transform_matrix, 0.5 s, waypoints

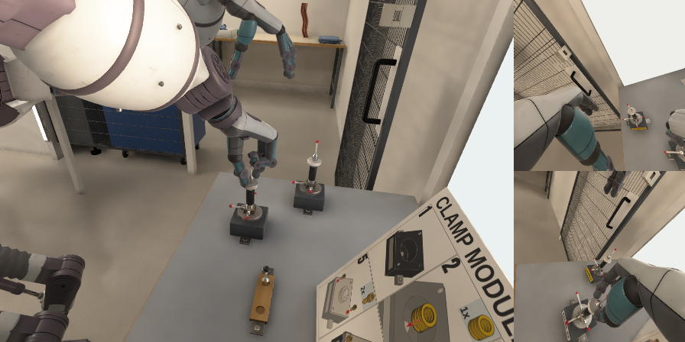R 713 -157 152, 0 0 -100, 95 31 0, 5, tips 15 40 154, 31 77 155, 9 55 90. L 774 14 334, 0 0 -100, -100 0 0, 119, tips 21 14 152, 30 -130 154, 6 -130 154. Base. Camera 582 -694 496, 22 83 -52, 97 -24 3
right matrix: -0.308 0.951 -0.003 0.713 0.951 0.308 0.004 -0.157 0.005 -0.002 -1.000 0.152; gripper: 0.005; thumb: 0.015 0.040 0.154; index: 0.031 0.077 0.155; middle: 0.009 0.055 0.090
left matrix: 0.001 -1.000 -0.001 0.774 -1.000 -0.001 0.000 0.014 0.000 0.001 -1.000 0.334; gripper: 0.119; thumb: 0.021 0.014 0.152; index: 0.030 -0.130 0.154; middle: 0.006 -0.130 0.154
base: 0.000 0.000 0.000

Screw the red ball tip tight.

right matrix: -0.308 0.951 -0.003 0.713 0.951 0.308 0.004 -0.157 0.004 -0.002 -1.000 0.152; gripper: 0.000; thumb: 0.015 0.055 0.153; index: 0.033 0.060 0.154; middle: 0.009 0.055 0.093
